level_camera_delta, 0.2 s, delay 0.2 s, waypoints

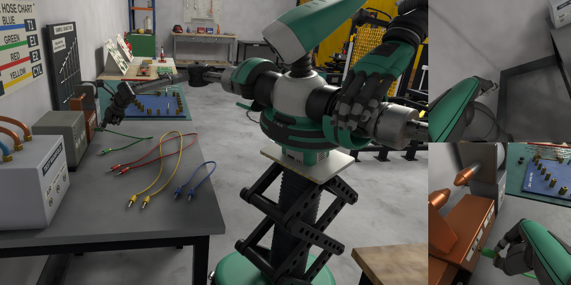R -445 462 1251, -50 84 -19, -15 13 98, 0, tips 10 35 125, 16 56 126, 7 44 68, -10 41 61, -21 41 55. L 271 158 555, 0 100 0, 81 0 58, 96, tips 15 12 123, 21 -106 124, 4 -106 125, -13 -107 122, -28 -104 102. Base. Camera 520, 2 38 93, 100 -5 0

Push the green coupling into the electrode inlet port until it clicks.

R501503500500499501501t506508498i501494498m500499502r500500500l500499501 L498500500500500500500 B500500500
